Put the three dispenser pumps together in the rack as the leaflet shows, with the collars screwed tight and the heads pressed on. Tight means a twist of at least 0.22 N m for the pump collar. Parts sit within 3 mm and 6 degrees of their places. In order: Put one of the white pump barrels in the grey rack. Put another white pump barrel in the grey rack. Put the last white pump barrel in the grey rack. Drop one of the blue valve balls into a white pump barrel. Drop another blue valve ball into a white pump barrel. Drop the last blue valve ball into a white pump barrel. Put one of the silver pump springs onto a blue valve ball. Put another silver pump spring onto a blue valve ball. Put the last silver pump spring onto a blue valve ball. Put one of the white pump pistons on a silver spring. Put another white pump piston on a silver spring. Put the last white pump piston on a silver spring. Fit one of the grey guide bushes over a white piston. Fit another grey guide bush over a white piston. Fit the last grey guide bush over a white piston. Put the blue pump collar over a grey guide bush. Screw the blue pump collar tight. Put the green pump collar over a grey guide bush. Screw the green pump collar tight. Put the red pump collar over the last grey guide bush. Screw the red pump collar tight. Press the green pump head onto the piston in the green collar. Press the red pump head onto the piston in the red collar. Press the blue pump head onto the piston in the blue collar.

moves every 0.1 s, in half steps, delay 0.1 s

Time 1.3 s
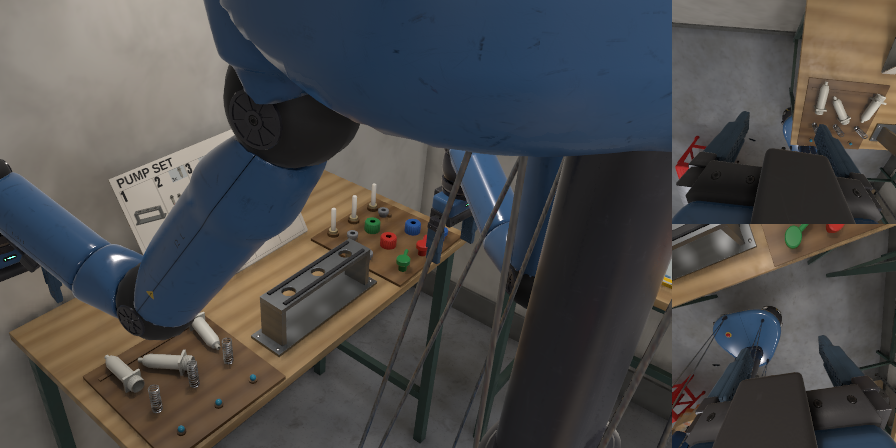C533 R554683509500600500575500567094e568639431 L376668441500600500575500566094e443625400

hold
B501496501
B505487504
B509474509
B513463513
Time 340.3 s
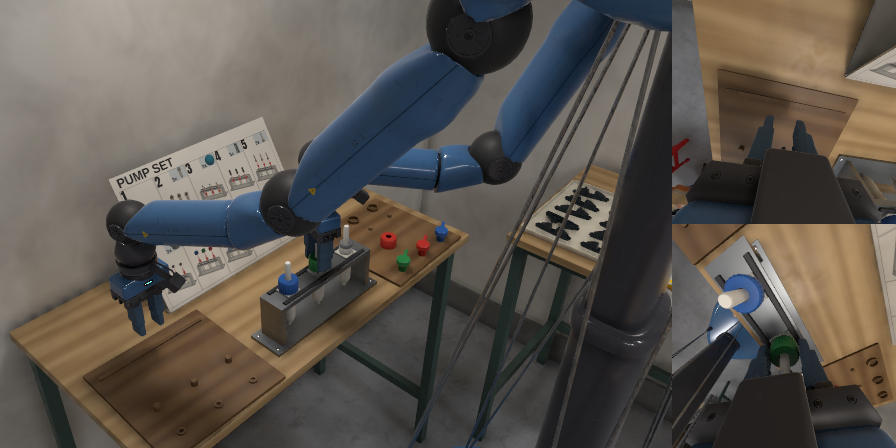C533 R489695512500600501452500588038e569633511 L411707477500600500567500575030e481620449

R500500500500500500496
hold
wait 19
R500500500500512500500
R500500500500544500500
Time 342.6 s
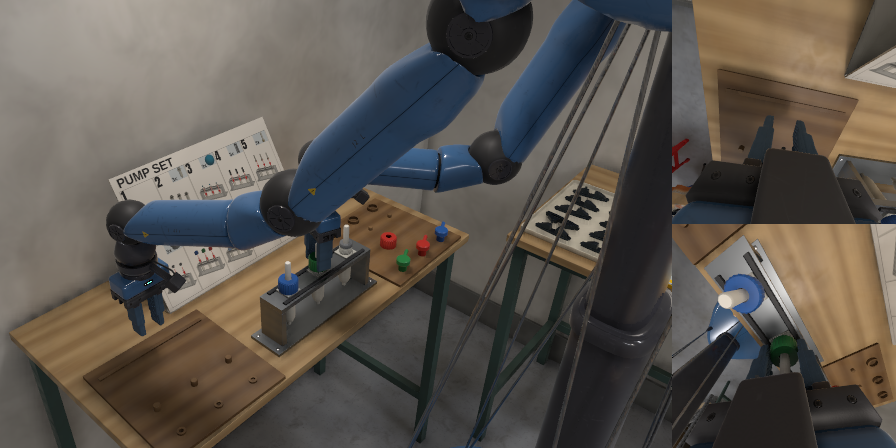C533 R489695512500600501453500588038e569633511 L411707477500600500567500575030e481620449

R500500500500568500500
R500500500500576500500
R500500500500578500500
R500500500500578500500
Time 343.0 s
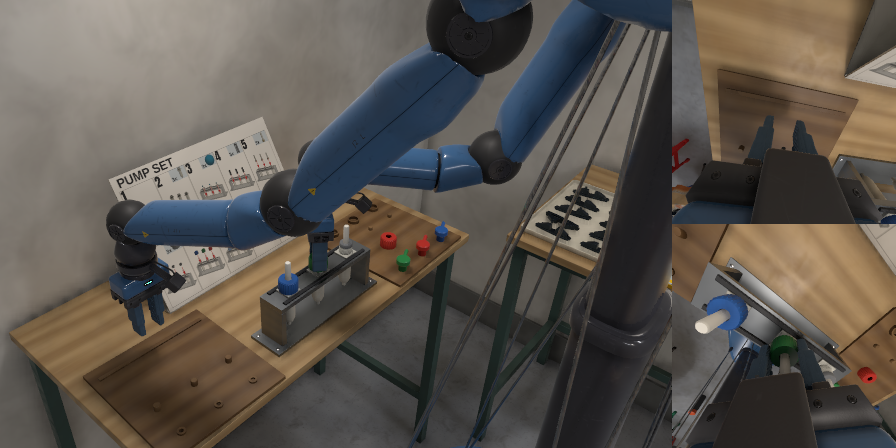C533 R489695512501600500502499600038e569633511 L411707477500600500567500575030e481620449

R500500500500578500500
R500500500500578500500
R500500500500578500500
R500500500500578500500
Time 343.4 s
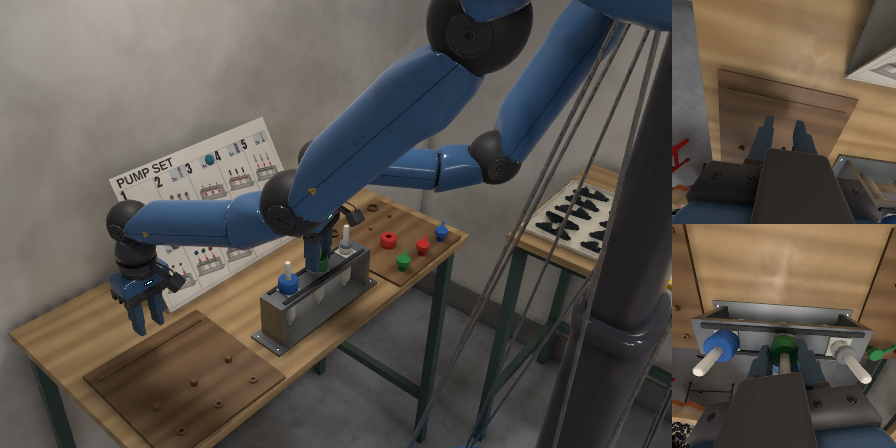C533 R489695512501600500558499582038e569633511 L411707477500600500567500575030e481620449

R500500500500578500500
R500500500501580502500
R500500500501580502500
R500500500500578500500
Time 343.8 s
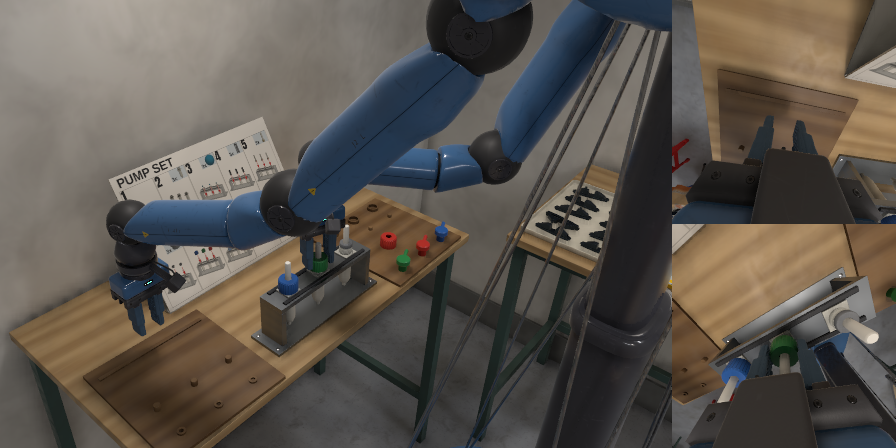C533 R489695512501600500594499534038e569633511 L411707477500600500567500575030e481620449

R500500500500578500500
R500500500500578500500
R500500500500578500500
R500500500500578500500
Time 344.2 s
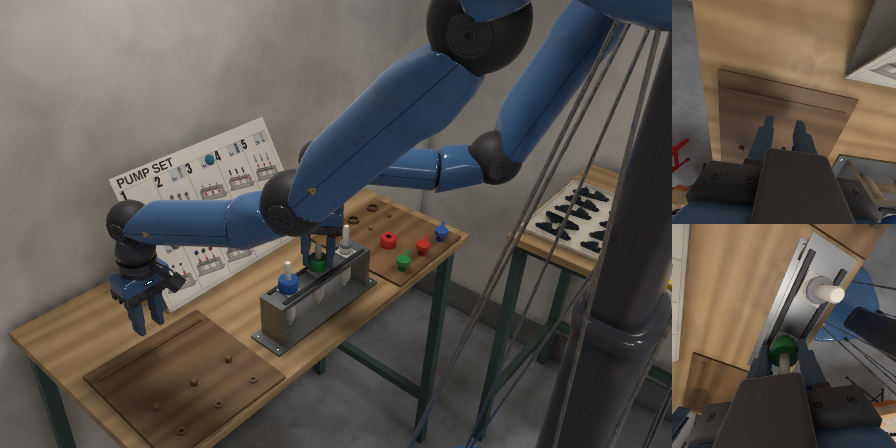C533 R489695512501600499597499476038e569633511 L411707477500600500567500575030e481620449

R500500500500578500500
R500500500500578500500
R500500500501578502500
R500500500501566502500
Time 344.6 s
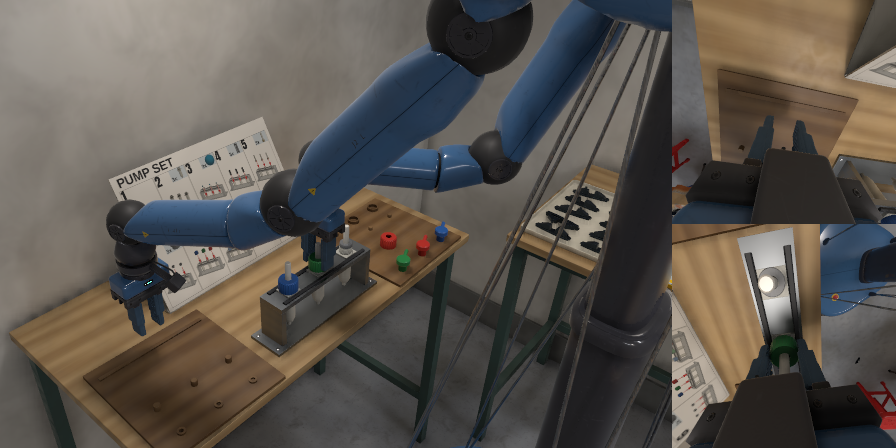C533 R489695512500600499567499425038e569633511 L411707477500600500567500575030e481620449

R500500500500536500500
hold
hold
R500500500500500500520
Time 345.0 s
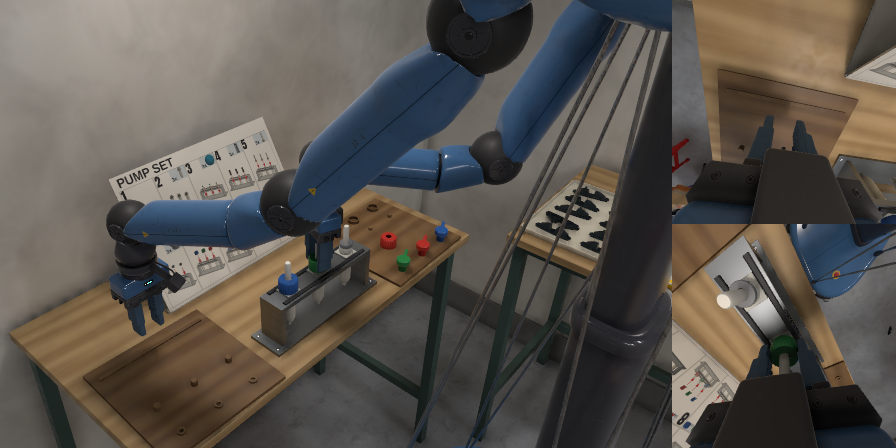C533 R489695512500600499548499412038e569633511 L411707477500600500567500575030e481620449

hold
hold
hold
hold
hold
